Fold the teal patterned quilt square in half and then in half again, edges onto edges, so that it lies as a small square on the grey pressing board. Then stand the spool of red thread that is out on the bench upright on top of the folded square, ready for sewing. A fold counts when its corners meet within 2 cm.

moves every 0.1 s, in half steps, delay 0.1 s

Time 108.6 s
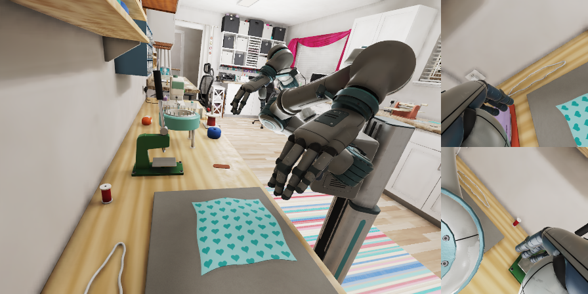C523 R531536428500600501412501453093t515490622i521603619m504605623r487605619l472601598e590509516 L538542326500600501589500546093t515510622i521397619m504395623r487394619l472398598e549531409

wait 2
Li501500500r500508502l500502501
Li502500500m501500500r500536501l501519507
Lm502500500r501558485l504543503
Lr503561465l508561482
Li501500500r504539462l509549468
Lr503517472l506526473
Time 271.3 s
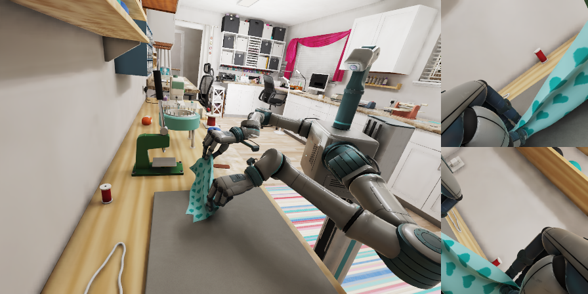C523 R495577411439577478444440443000t517530620i522545618m504541620r492528564l483531557e565557519 L504596370463593492587537532000t517457622i524440622m506446624r492471564l483469556e604574318

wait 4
Lt500481491i498506499
Lt499490495i499501500m500506496r500500502l501500503
Lt498507498i500493500m501492498r499499506l500500505
Lt498519499i501488500m500482499r499498512l500500508
Lt497522500i501487500m500482499l499499512
Lt499516501i500492500r500499507
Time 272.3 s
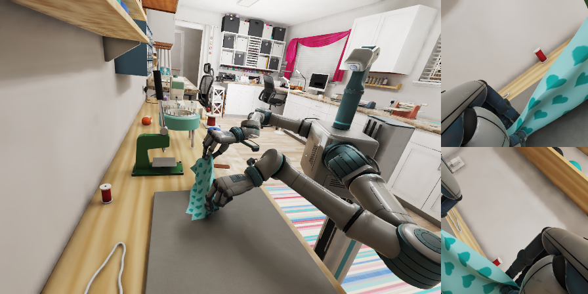C523 R495577411439577478444440443000t517530620i522545618m504541620r492528564l483531557e565557519 L504596370463593491587537532011t516462621i524434623m507438623r492470570l483469561e604574318

Li500498499m500496499r500499503l499499506
Lt500501500
Lm500501500
hold
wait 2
L508498481499502496500
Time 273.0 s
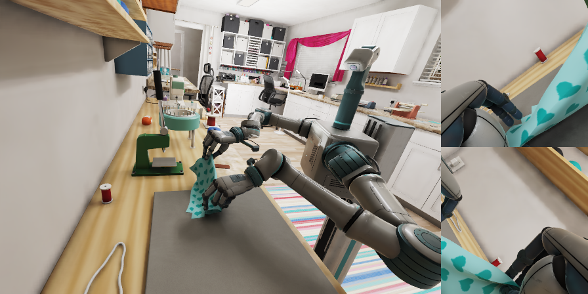C523 R495577411439577478444440443000t517530620i522545618m504541620r492528564l483531557e565557519 L504596370463593491587537532035t515477622i524428623m506427623r491469578l482468570e604574318

L516496461500504494500
L522494448500504492500
L525492445501504490500
L523486444501504490500
L519478445501502490500
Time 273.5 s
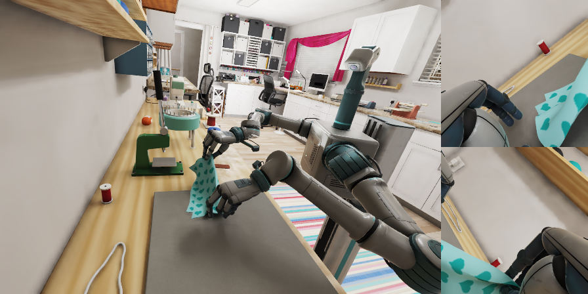C523 R495577411439577478444440443000t517530620i522545618m504541620r492528564l483531557e565557519 L509595360469595492590532530035t515477622i524428623m506427623r491469578l482468570e614581319

L514466448500498492500
L508456454500496492500
L504452459501496490500
L502452461501496490500
L502460467500496492500
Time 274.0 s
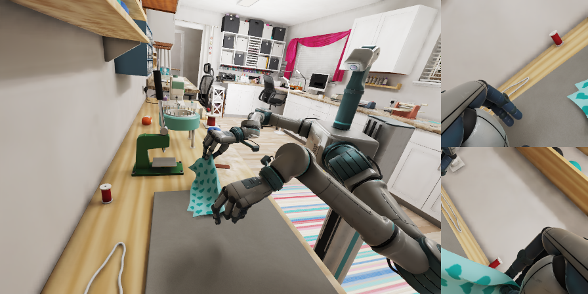C523 R495577411439577478444440443000t517530620i522545618m504541620r492528564l483531557e565557519 L512585347477597493592524531035t515477622i524428623m506427623r491469578l482468570e616583320

L501468475500496494500
L502482486
hold
hold
hold
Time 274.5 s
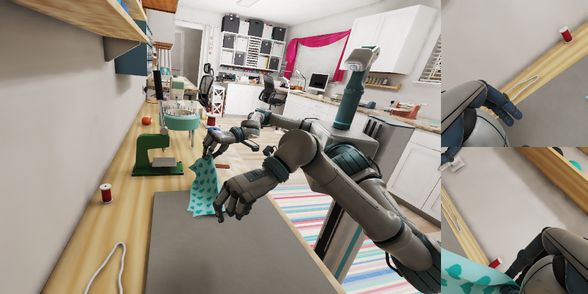C523 R495577411439577478444440443000t517530620i522545618m504541620r492528564l483531557e565557519 L513578341481598493592520534035t515477622i524428623m506427623r491469578l482468570e614580319

Lt500501500i500498500
Lt500508502i498490501m499508497
Lt500519502i496480499m499518488
Lt500525501i494475496m499529476
Lt500525499i494479495m501527470
Li495488496m501517477
Lm501506488
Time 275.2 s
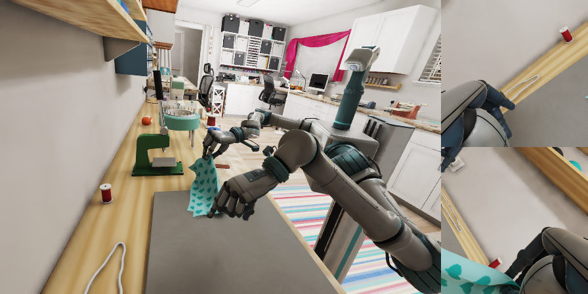C523 R495577411439577478444440443000t517530620i522545618m504541620r492528564l483531557e565557519 L513579341481598493592520534058t515502623i518402620m505456601r491469578l482468570e614580319

Lm500503495
hold
R502500501502498501500 L494502505501506498500t500488500i500510503m500501498
R506502502503494503500 L487506515499518498500
R508504502507490504500 L480510523499528496500
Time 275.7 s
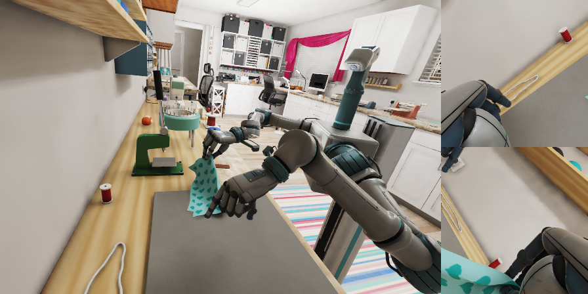C523 R495577411439576478445440442000t517530620i522545618m504541620r492528564l483531557e565557520 L512579342482598494593519530057t515504623i515402620m506464587r491469578l482468570e613580319

R510504503508488507500 L475512528500534494500t500490499i500508501
R510504501510488507500 L472512529500536494500t500490500i500509502
R512506502510486507500e505498510 L474512530498536493500t500490500
R511506503510486507500e505500510 L474512530499536496500t500492500i499513501
R511504503510486507500e505496510 L474512530499536496500t500494500i499513501
